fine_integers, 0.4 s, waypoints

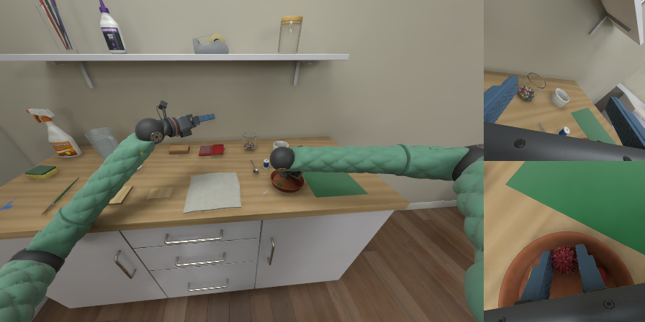R 710 -294 940, 46 -49 -74, -73 -68 0, 30. L 808 92 1177, 66 -75 -7, -65 -62 44, 110. Camera 151 -8 1409, 83 -7 -56, -9 -100 0
70953,-29381,94042,24709,-10715,9507,2970,80764,9203,117667,18072,-3554,13641,11000

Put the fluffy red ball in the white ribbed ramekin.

71774,-29433,96741,24786,-10607,9506,2533,80768,9172,117669,18063,-3556,13649,11000
